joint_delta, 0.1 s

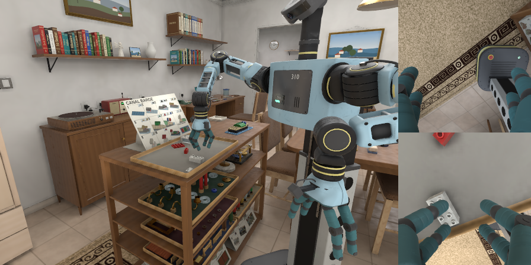R joints -43 120 21 129 -88 57 40, 351 -284 70, 0 1 -100, -97 -25 0, 38, tips 18 -27 131, 19 27 131, -19 27 131, -19 -27 131. L joints 71 101 -92 138 -103 74 -52, 282 344 69, 0 0 -100, 0 -100 0, 112, tips 19 66 131, 19 -66 131, -19 -66 131, -19 66 131. Torso joints 738. Base. Camera 663 667 421, -29 -92 -27, -95 31 -2

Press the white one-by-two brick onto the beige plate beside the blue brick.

R495501500497499495449499t500500500i500500500m500499500r500500500 B500500500
